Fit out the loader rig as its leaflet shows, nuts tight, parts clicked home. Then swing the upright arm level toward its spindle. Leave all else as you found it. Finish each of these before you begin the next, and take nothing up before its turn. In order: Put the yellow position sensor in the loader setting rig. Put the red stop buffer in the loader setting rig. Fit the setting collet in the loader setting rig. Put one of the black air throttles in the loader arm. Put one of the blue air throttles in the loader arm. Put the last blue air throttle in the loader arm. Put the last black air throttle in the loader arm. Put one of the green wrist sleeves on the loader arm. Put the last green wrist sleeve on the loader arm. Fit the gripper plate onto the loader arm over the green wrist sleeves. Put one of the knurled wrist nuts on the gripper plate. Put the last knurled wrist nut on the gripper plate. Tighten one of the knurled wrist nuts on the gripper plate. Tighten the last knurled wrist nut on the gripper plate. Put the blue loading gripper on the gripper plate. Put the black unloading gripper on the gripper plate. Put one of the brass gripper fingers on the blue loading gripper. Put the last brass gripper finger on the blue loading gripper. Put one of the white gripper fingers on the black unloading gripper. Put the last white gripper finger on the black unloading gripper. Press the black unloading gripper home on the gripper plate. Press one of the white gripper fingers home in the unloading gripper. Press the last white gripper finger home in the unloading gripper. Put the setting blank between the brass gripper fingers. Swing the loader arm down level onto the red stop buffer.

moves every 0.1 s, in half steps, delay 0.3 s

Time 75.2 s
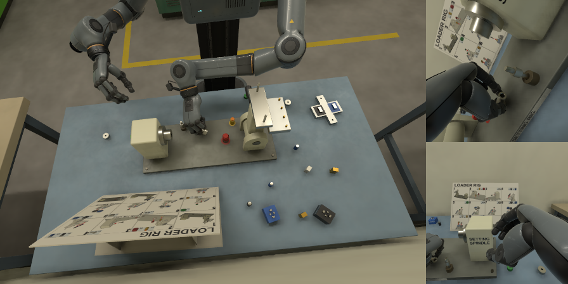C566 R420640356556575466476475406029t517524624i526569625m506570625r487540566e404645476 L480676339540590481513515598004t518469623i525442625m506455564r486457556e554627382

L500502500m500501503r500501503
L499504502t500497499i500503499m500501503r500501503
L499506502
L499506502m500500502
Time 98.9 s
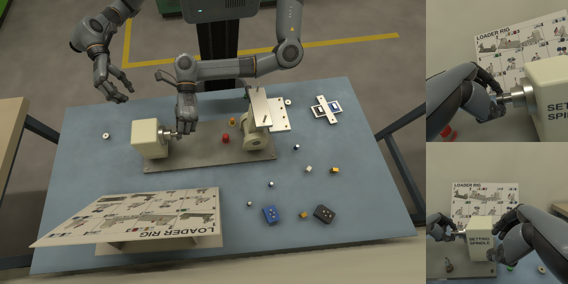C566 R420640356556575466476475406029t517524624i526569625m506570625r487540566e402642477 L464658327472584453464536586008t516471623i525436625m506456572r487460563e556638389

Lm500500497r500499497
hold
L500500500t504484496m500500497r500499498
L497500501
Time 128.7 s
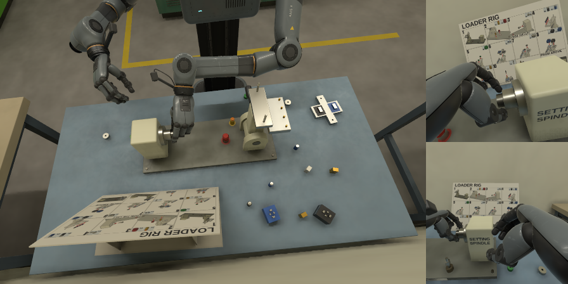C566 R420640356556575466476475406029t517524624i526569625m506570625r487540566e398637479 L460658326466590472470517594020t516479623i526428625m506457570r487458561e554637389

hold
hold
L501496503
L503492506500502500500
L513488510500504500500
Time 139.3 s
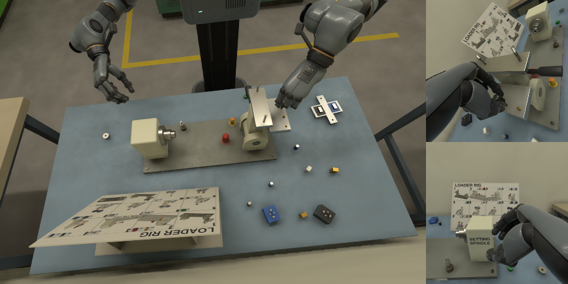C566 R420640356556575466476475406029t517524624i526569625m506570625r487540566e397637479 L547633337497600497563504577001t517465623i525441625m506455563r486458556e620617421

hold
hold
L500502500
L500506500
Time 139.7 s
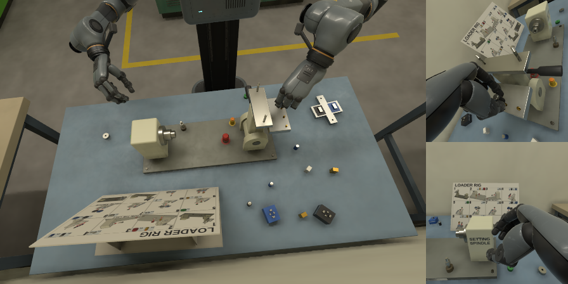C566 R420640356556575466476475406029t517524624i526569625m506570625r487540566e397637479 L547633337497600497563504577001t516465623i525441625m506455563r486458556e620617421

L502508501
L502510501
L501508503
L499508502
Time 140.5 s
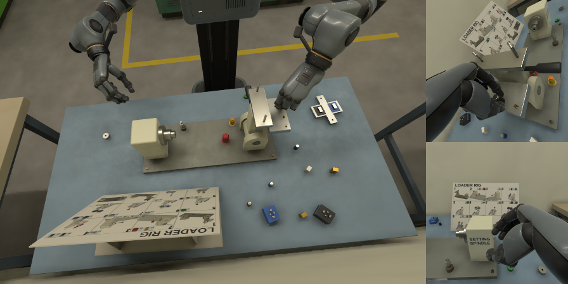C566 R420640356556575466476475406029t517524624i526569625m506570625r487540566e397637479 L547636338497600497563504577000t516465623i525441625m506455563r486458556e620618422

L500504500
L500504500
L500506500
L500508500
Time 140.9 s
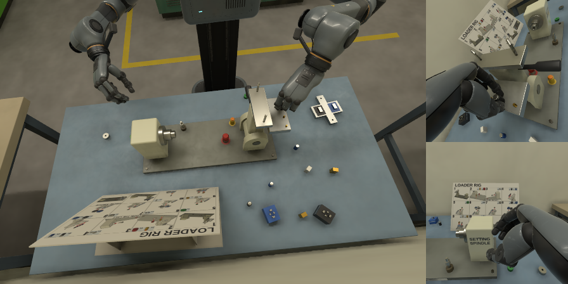C566 R420640356556575466476475406029t517524624i526569625m506570625r487540566e397637479 L547637338497600497563504577000t516465623i525441625m506455563r486458556e620619423

L498508499
L500500500
L498500499
hold
hold
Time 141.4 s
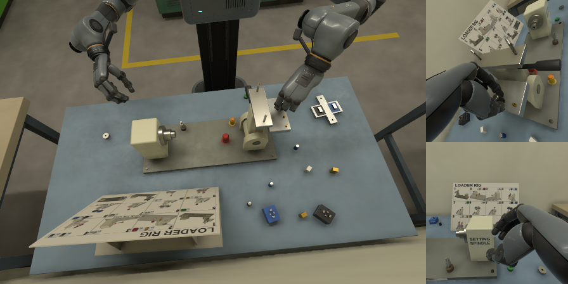C566 R421639356556575466476475406029t517524624i526569625m506570625r487540566e397637479 L547638338497600497563504577000t516465623i525441625m506455563r486458556e620619423

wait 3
L498498499
hold
L498496499
L498494499
Lt506484495
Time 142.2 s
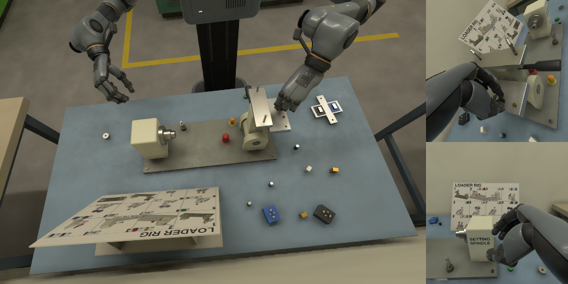C566 R421640356556575466476475406029t517524624i526569625m506570625r487540566e397637479 L547638338497600497563504577001t516465624i524442625m506455563r486458556e620619423

hold
hold
hold
L499500502
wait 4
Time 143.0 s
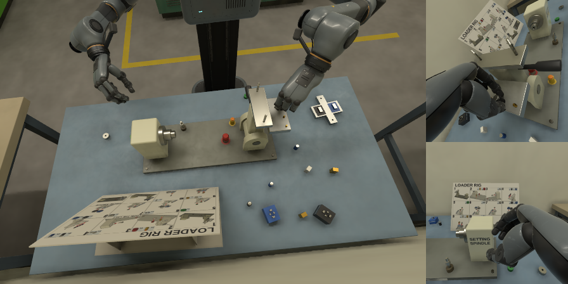C566 R421640356556575466476475406029t517524624i526569625m506570625r487540566e397637479 L547638337497600497563504577001t517466624i524442625m506455563r486458556e620619423

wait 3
Lt503488497i499510496
Lt501497499i500503499
Lt500501500i500499500
Lt500501500i500499500
L500500500t501502500i500498500
Lt501502500i500498500
Lt501507500i501494500m500501502r500501502
Lm500501506r500501505
Lt500504500m500502507r500502508
Lm500501507
Lm500500505r500501505
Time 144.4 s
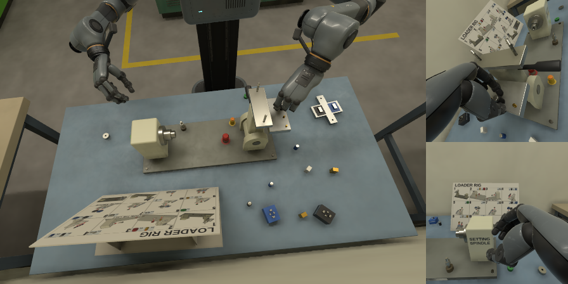C566 R420640356556575466476475406029t517524624i526569625m506570625r487540566e397637479 L547637338497600497563504577010t517472624i525436625m506455565r487458557e620619423

Lm500500504
Lr500500502
Lm500500501
hold
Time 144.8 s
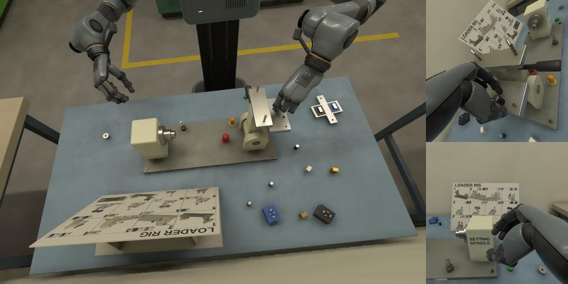C566 R420640356556575466476475406029t517524624i526569625m506570625r487540566e397637479 L547637338497600497563504577013t517474624i525434625m506456573r487460565e620619423

L500498500t499502500i500497500
L500490500t500503500
L500482500i500497500
L501474498
L506468497
L520466493
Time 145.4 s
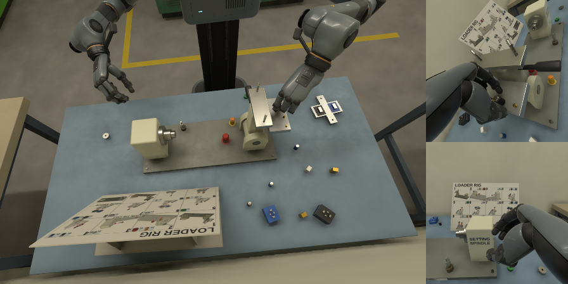C566 R420640356556575466476475406029t517524624i526569625m506570625r487540566e397637479 L547637338497600497563504577015t517476624i525432625m506457575r487460567e620619423

L537470489
L553478480
L564492473
L560518468
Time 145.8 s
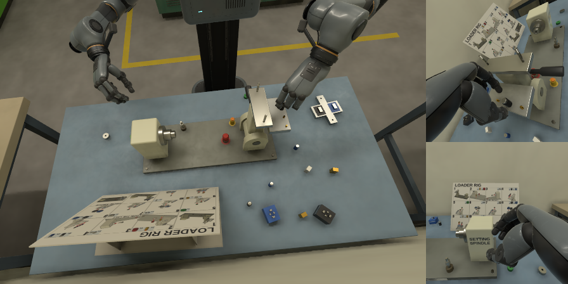C566 R420640356556575466476475406029t517524624i526569625m506570625r487540566e397637479 L550629336497600497563504577017t517477624i526430625m506457575r487460567e621615422

L550544466
L536564465
L526578467
L520584470
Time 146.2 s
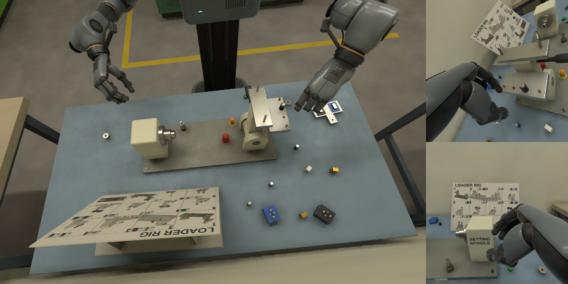C566 R420640356556575466476475406029t517524624i526569625m506570625r487540566e397637479 L563630330496600497564504577018t517477624i526430625m506457575r487460567e621615423

L517586475
L509588484497498501500
L503590490
L501586494498498499500
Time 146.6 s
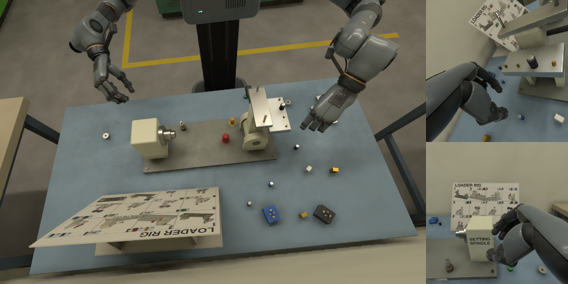C566 R420640356556575466476475406029t517524624i526569625m506570625r487540566e397637479 L568647323496600498564504577018t517477624i526430625m506457575r487460567e619622423

L499580495498498499500
L500564496
L501548498500498500500
L500538500
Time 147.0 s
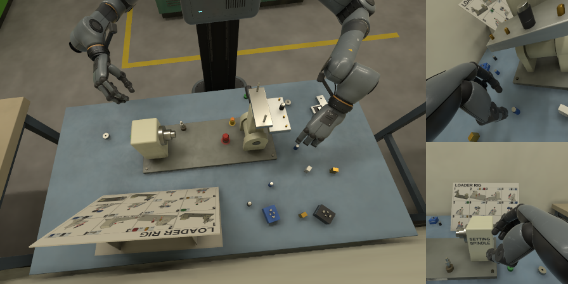C566 R420640356556575466476475406029t517524624i526569625m506570625r487540566e397637479 L569664321496600497563505578018t517477624i526430625m506457575r487460567e617627424

L500530500
L500526500
L498524499
L498518499
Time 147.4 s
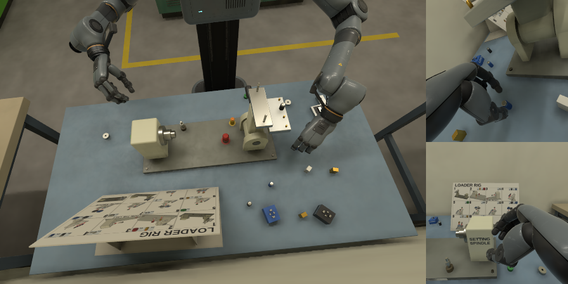C566 R420640356556575466476475406029t517524624i526569625m506570625r487540566e397637479 L569677321496600497562505578018t517477624i526430625m506457575r487460567e614632425

L500510500
hold
hold
hold
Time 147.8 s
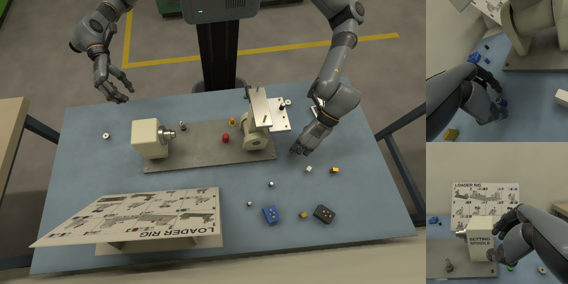C566 R420640356556575466476475406029t517524624i526569625m506570625r487540566e397637479 L569681320496600497562505578018t517477624i526430625m506457575r487460567e613634425

L500500500
L501502498
hold
L500502500
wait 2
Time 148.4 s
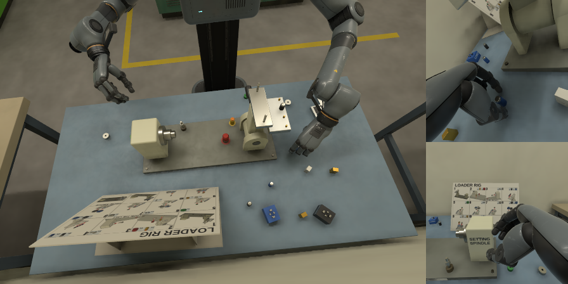C566 R420640356556575466476475406029t517524624i526569625m506570625r487540566e397637479 L569682320496600497562505578018t517477624i526430625m506457575r487460567e613634425

hold
Lt500493500i500505500
hold
Lt500493500i500505500
Lt500494500i500505500
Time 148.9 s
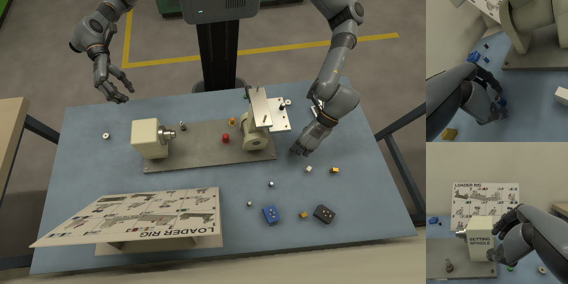C566 R420640356556575466476475406029t517524624i526569625m506570625r487540566e397637479 L569682320496600497562505578016t517476624i526431625m506457575r487460567e613634425

Lt500495500i500505500
Lt500494500i500505500
Lt500494500i500505500
Lt500496499i500504499
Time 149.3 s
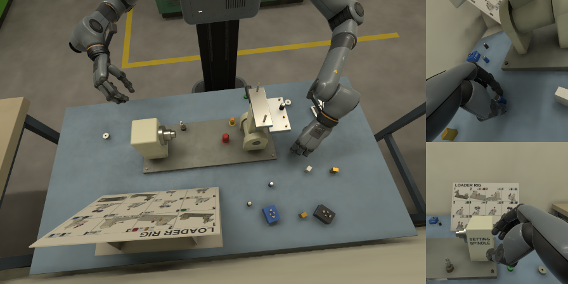C566 R420640356556575466476475406029t517524624i526569625m506570625r487540566e397637479 L569682320496600497562505578004t517468624i525438625m506457575r487460567e613634425

Lt501491496i499509496m500500498r500500498
Lt502485494i499515494m500500497r500500497
Lt503484494i499515494m500500497
Lm500500497r500500497
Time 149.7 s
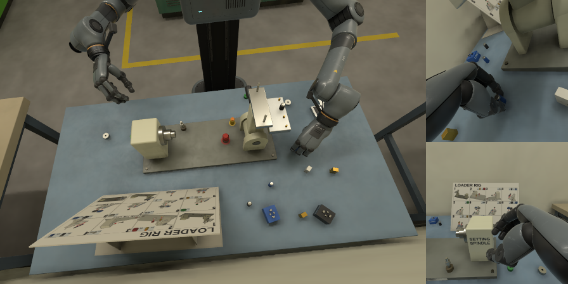C566 R420640356556575466476475406029t517524624i526569625m506570625r487540566e397637479 L569682320496600497562505578001t516466624i525440625m506457575r487460567e613634425

Lm500500497r500500497
Lt504490497i499510496m500500497r500500497
Lt504494499i500506498m500500497r500500497
Lm500500497
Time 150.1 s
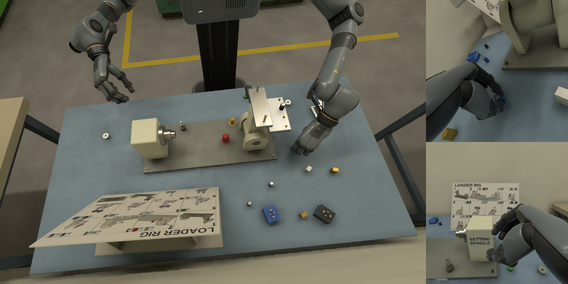C566 R420640356556575466476475406029t517524624i526569625m506570625r487540566e397637479 L569682320496600497562505578000t515464623i525441625m506456570r487460562e613634425

Lm500500497r500499498
hold
hold
L502494501m500499499r500499499
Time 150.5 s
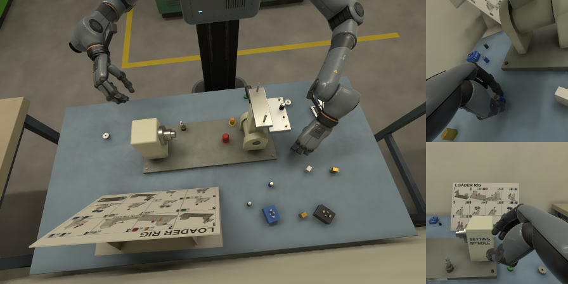C566 R420640356556575466476475406029t517524624i526569625m506570625r487540566e397637479 L569682320496600497562505578001t517466624i525440625m506456566r487460559e613634425

L502484501
L501468503
L501452503
L501438505
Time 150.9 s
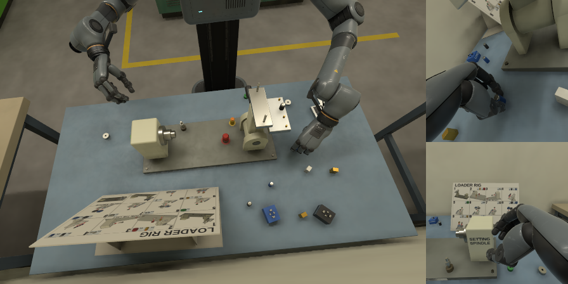C566 R420640356556575466476475406029t517524624i526569625m506570625r487540566e397637479 L569681321496600497562505578001t517466624i525440625m506456565r487458558e614633425

L501428510
L502418517500500500500
L503410523
L498408527500502500500t502492498i499508498
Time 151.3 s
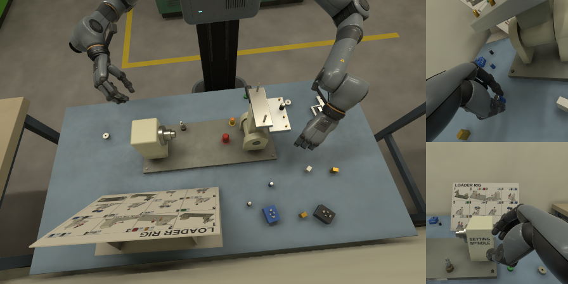C566 R420640356556575466476475406029t517524624i526569625m506570625r487540566e397637479 L570670321496600496562505578001t517466624i525440625m506455565r487458558e616630426

L492408530500504500500t502490497i499509497m500500499r500499499
L484412535502508501500t502489496i499511496
L476418537502512501500t503487496i499512496
L468420539500514500500t503486495i499513495
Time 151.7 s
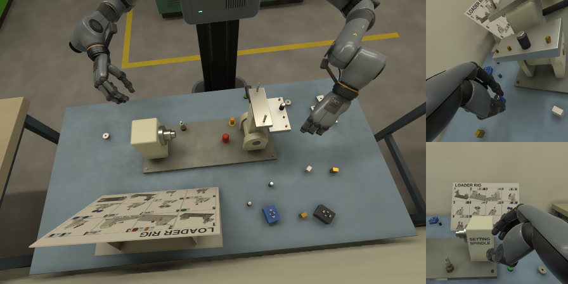C566 R420640356556575466476475406029t517524624i526569625m506570625r487540566e397637479 L569648327497600495563506578001t517465624i525440625m506455564r487458557e621621428

L464426542500514500500t504484495i499515494
L455444541502510501500
L447462539502506501500
L443482534502504501500
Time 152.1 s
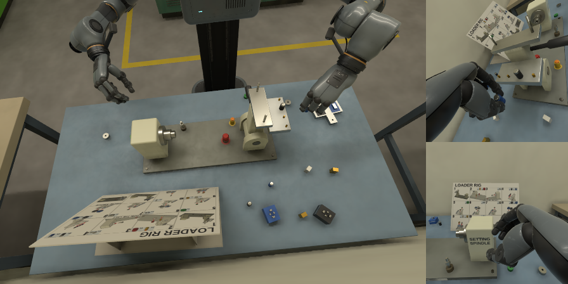C566 R420640356556575466476475406029t517524624i526569625m506570625r487540566e397637479 L563631336496600496570506571000t516465623i525441625m506455564r486457557e623615428

L444498530
L454512520
L471520511t504490497i499510496
L484524504t504491497i499509497
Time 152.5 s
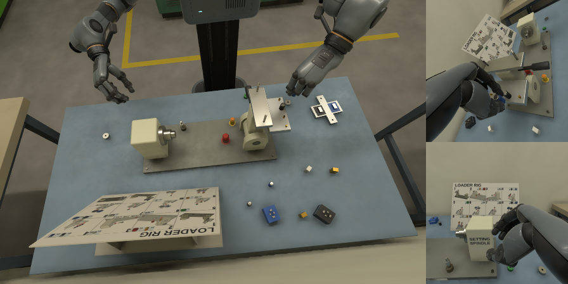C566 R420640356556575466476475406029t517524624i526569625m506570625r487540566e397637479 L551626344496600497572505569000t516464623i525441625m506455564r486457557e623614426

L492524502t504494498i499507498
L496520500
L497512501
Lt502493498
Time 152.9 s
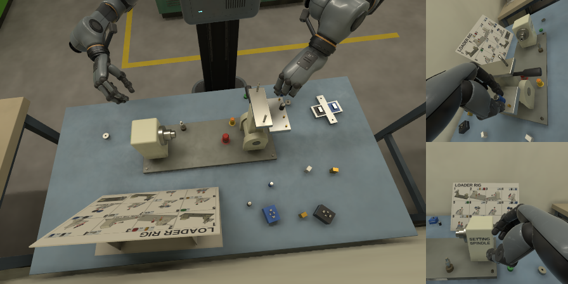C566 R420640356556575466476475406029t517524624i526569625m506570625r487540566e397637479 L546631345496600497572505569001t517465623i525440625m506455564r486457557e622616426

L500502500
hold
hold
hold
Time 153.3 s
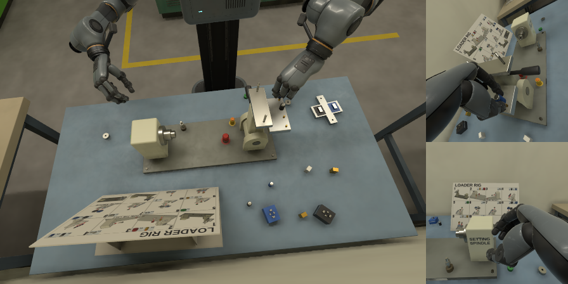C566 R420640356556575466476475406029t517524624i526569625m506570625r487540566e397637479 L546633345495600497572505569001t518466623i525440625m506455564r486457557e622617427

L500502500
L503504499497500501500
L504508500495500501500
L506510501e505498515
L503508502497500501500
L500506500
L500506500
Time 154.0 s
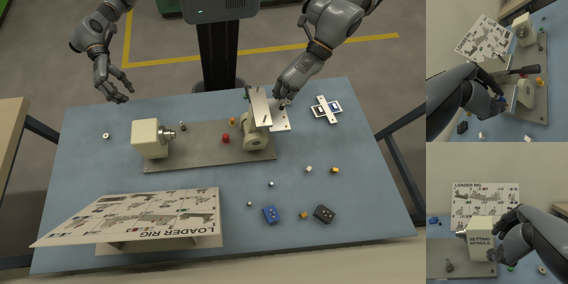C566 R420640356556575466476475406029t517524624i526569625m506570625r487540566e397637479 L547634345495600495572507569001t518466623i525440625m506455564r486457557e623617429

L500506500
L500506500
L500506500
L500506500t500493498m500500501
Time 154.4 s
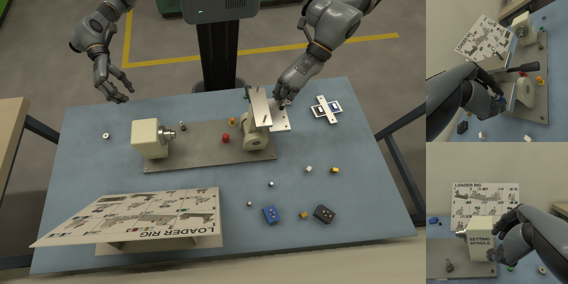C566 R420640356556575466476475406029t517524624i526569625m506570625r487540566e397637479 L547635345495600494572508569001t518466623i525440625m506455564r486457557e623617430

L500506500
L500506500
L500506500
L501506498
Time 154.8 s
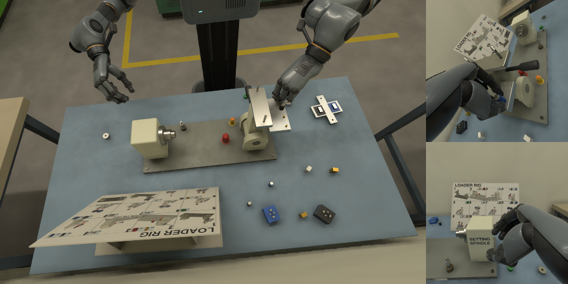C566 R420640356556575466476475406029t517524624i526569625m506570625r487540566e397637479 L547637345495600494572508569001t517466623i525440625m506455564r486457557e623618430

L501506498t502491498i499509497
L501506498t502490497i499510496m500500499
Lt503488497i499511496
Lt503486496i499513495
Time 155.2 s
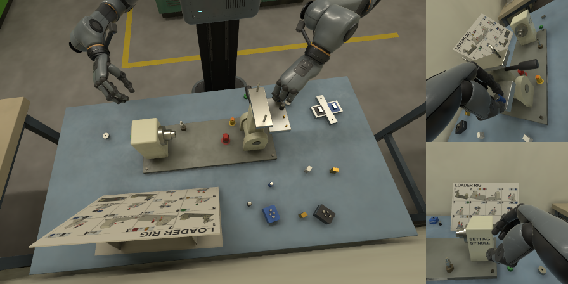C566 R420640356556575466476475406029t517524624i526569625m506570625r487540566e397637479 L547637345494600494572508569001t516466623i525440625m506455565r486457557e623618430

Lt503485495i499514494
Lt503484495i499515494
L501504498
L501502498
L501500498
L502498497
L501496498
L501494498
hold
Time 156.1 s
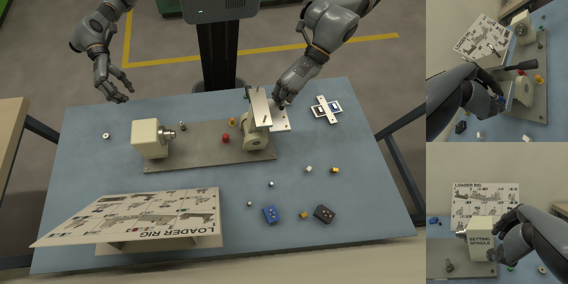C566 R420640356556575466476475406029t517524624i526569625m506570625r487540566e397637479 L547637345495600494572508569000t516465623i525441624m506455564r486457557e623618430

hold
hold
hold
L500500500500500500500
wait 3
Lt502491497i499509497
Lt500498500i500502500
Lt500501500i500499500
Lt500501500i500499500
Lt500502499i500498499
Lt500502500i500498500
Lt501507500i501494500m500501503r500501503
Lm500501507r500501505
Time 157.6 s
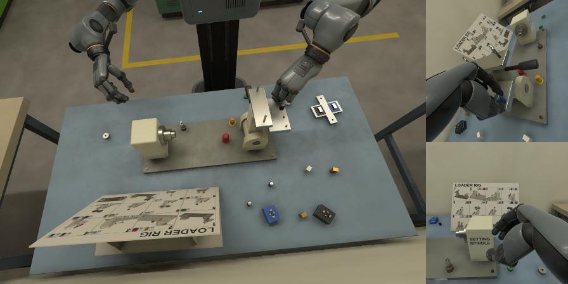C566 R420640356556575466476475406029t517524624i526569625m506570625r487540566e397637479 L547637345495600494572508569004t516467624i525439625m506455564r486457557e623618430

Li500497500m500501507r500501505
Lm500500506r500501505
Lm500500505r500501505
Lr500501504
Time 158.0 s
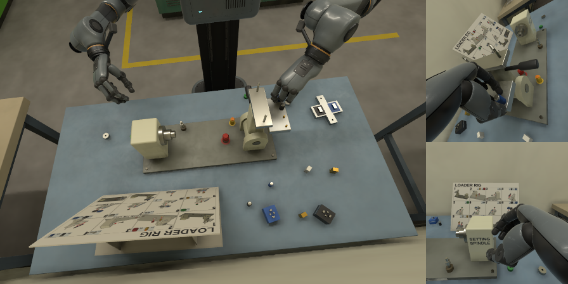C566 R420640356556575466476475406029t517524624i526569625m506570625r487540566e397637479 L547637345495600494572508569012t517473624i525433625m506457568r487458560e623618430

hold
hold
R494498499502500504500 L501492498t500503500i500497500
R487496495505502507500 L501480498
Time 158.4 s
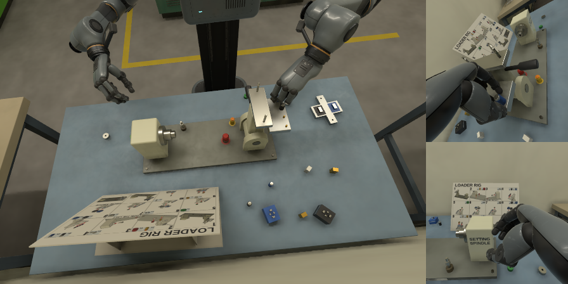C566 R420640356556575466476475406029t517524624i526569625m506570625r487540566e397637479 L547637345495600494572508569013t517474624i525433625m506457574r487459566e623618430

R477494491509504512500 L504470498499500502500
R469492489516504516500 L507464495
R464490486518504522500 L521460487
R462494482518504524500 L537460475
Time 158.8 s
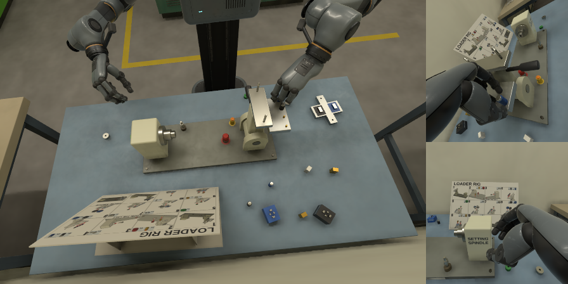C566 R418639355553578467476477406029t517524624i526569625m506570625r487540566e394634477 L547634345495600494572508569016t517477624i526431625m506457575r487460566e623617429

R465504480518504524500 L554464459501502498500
R471512479518504524500 L560472449501506498500
R476522477517504526500 L549484443501514498500
R480530475516504528500 L536494442502522497500
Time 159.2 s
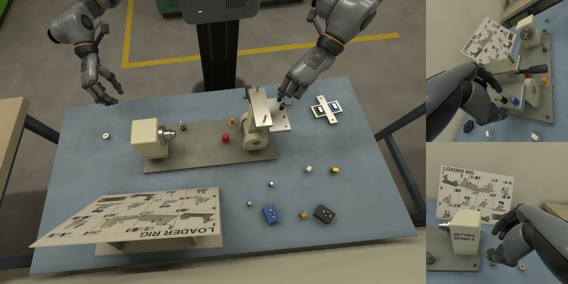C566 R410638352538589477476486404029t517524624i526569625m506570625r487540566e384624470 L553626341494600494572509569017t517477624i526430625m506457575r487460566e623613427

R481534473516502528500 L525502441504528493500
R482536476516502528500 L518508441502532492500
R483532477516502525500 L514510444501532494500
R487528479515502522500 L513508450503530495500
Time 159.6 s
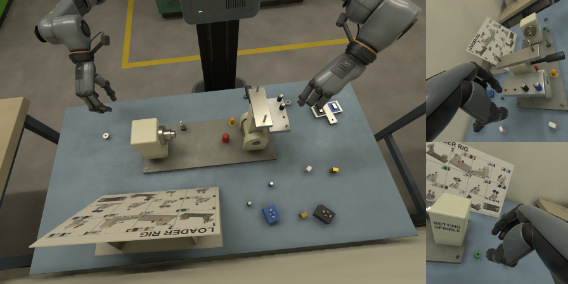C566 R404644348520597489476494403029t517524624i526569625m506570625r487540566e377615460 L563623329495600496580506559017t517477624i526430625m506457575r487460566e619612416

R490518485509502517500 L509506464503522495500
R493512492505500512500 L506504478500514496500
L503500490
L501498498
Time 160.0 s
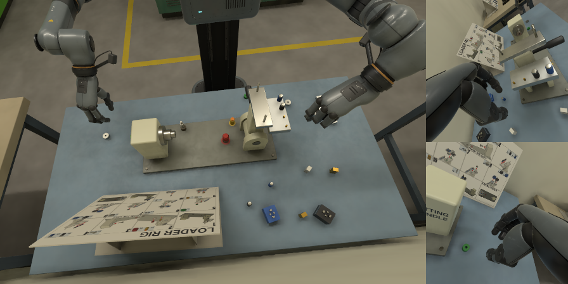C566 R400651343502600500475500403029t517524624i526569625m506570625r487540566e373606450 L566625317499600499592501539017t517477624i526430625m506457575r487460566e611610403

R501500503500500500500
R500500500
B501500500
B510500500
